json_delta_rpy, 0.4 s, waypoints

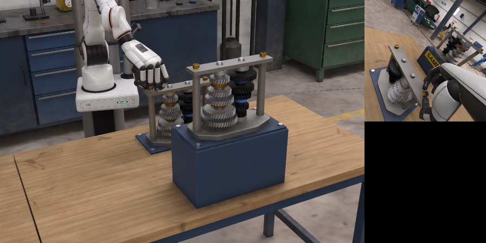R 647 208 1023, 0 1 -100, 70 72 0, 9, tips 18 45 155, 33 86 157, 9 64 101, -14 58 91, -30 57 82. Base. Camera 2315 79 1676, -90 13 -43, 16 99 -2

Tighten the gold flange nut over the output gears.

{"arm": {"position": {"x": -0.2, "y": -0.3, "z": -0.1}, "grip": 0.00, "thumb": {"thumb_x": -5.2, "thumb_y": 11.1, "thumb_z": -1.1}, "index": {"index_x": 3.8, "index_y": -11.2, "index_z": -1.7}, "middle": {"middle_x": 0.0, "middle_y": 0.0, "middle_z": 0.1}, "ring": {"ring_x": -0.1, "ring_y": 0.4, "ring_z": -0.4}, "little": {"little_x": 0.4, "little_y": 0.0, "little_z": -0.4}}, "base": {"forward": -0.1, "left": 0.0, "turn_left": 0.0}}
